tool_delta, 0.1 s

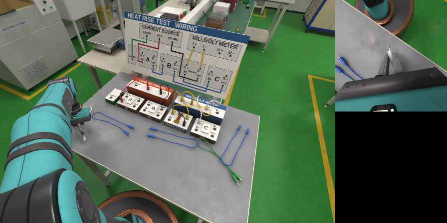R -369 631 387, 15 91 -39, -93 0 -37, 12. Camera 1484, 1 76 65, 100 -2 0

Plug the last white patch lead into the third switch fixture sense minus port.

R505497499500500500489
